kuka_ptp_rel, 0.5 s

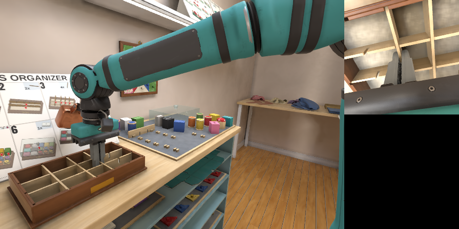R joints 3 4 104 0 72 19, 683 -32 882, 0 0 -100, 37 93 0, 3. Camera 365 355 1136, 27 -94 -22, -96 -28 4

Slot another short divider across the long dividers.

PTP_REL {A1 0.04, A2 0.11, A3 -0.29, A4 0.19, A5 0.44, A6 -0.10}
GRIP(20.2)
